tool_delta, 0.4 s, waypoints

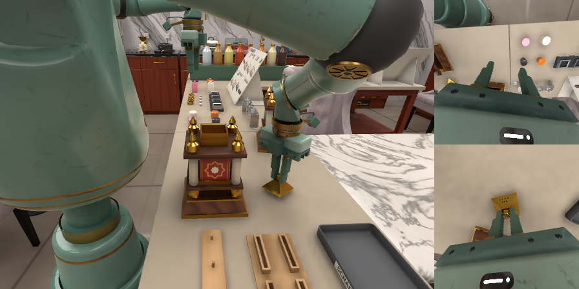R 163 339 510, 0 100 0, 66 0 -76, 15. L -80 136 875, 0 100 0, 22 0 98, 54. Base. Camera 386, 1 44 90, 100 -2 0

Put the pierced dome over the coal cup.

R489495349500500521494 L500500500 B500500500
